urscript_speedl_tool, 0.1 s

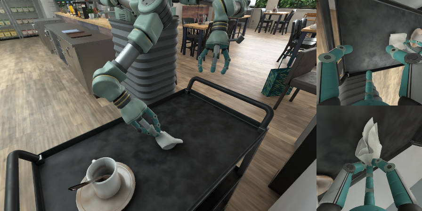R -21 395 394, 62 77 -15, 77 -64 -10, 1, tips 0 -7 148, 9 6 148, -7 5 148. L 225 252 616, -13 91 -39, -27 -41 -87, 90, tips 0 53 147, 46 -26 147, -46 -26 147. Camera 1279, -1 57 82, 100 2 0

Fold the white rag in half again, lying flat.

speedl(in_tool([-0.053, -0.104, 0.029, -0.29, 0.17, 0.15]), a=5) # right
rq_move(186) # right
set_thumb([0.000, 0.000, 0.000]) # right
set_index([0.000, 0.000, 0.000]) # right
set_middle([0.000, 0.000, 0.000]) # right
speedl(in_tool([-0.001, 0.003, 0.002, 0.00, 0.00, 0.00]), a=5) # left
rq_move(93) # left
set_thumb([0.000, 0.000, 0.000]) # left
set_index([0.000, 0.000, 0.000]) # left
set_middle([0.000, 0.000, 0.000]) # left
